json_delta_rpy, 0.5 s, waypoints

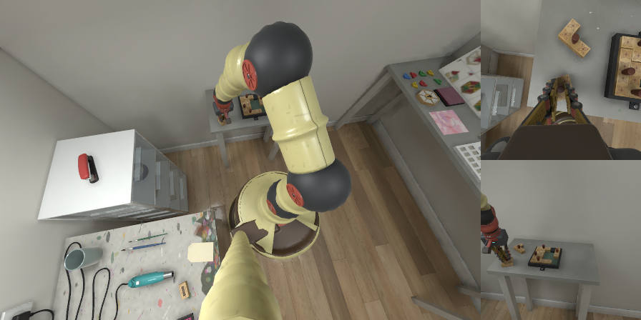R 584 40 46, 32 -1 -95, -3 -100 0, 15. Camera 28 170 817, 33 -14 -93, -39 -92 0

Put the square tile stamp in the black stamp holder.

{"arm": {"position": {"x": 5.9, "y": -34.0, "z": 47.6}, "rotation": {"roll": -0.1, "pitch": -0.1, "yaw": -3.7}, "grip": 0.00}}
